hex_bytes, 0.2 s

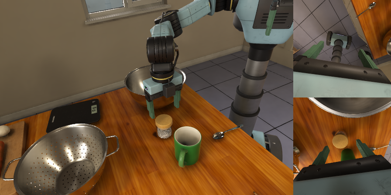R 19 392 470, 0 100 0, 89 0 45, 86. L 416 203 558, 0 100 0, -93 0 38, 110. Camera 511, -6 58 81, 99 11 0

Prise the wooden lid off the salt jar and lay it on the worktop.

7E57EE8277FF7F981E385800800800800800800000
